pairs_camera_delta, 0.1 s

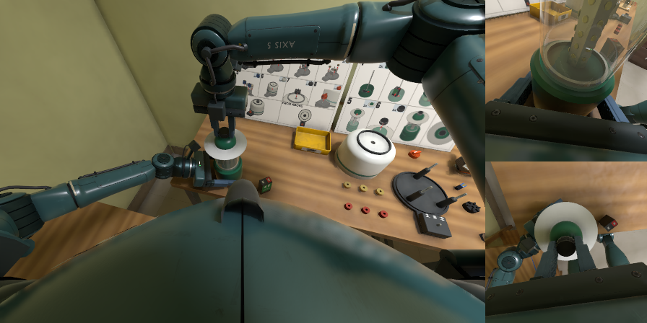R -47 -76 472, 0 57 82, 99 12 -8, 28. L -43 29 623, 91 8 41, 19 80 -56, 90. Base. Head 0 55. Camera 551, 0 -57 -82

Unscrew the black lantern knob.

R: position x=+0 y=+1 z=-1 rotation rx=+0.0 ry=-13.5 rz=-19.2 grip=-28 | L: position x=+0 y=+0 z=+0 rotation rx=+0.0 ry=+0.2 rz=+0.0 grip=-10
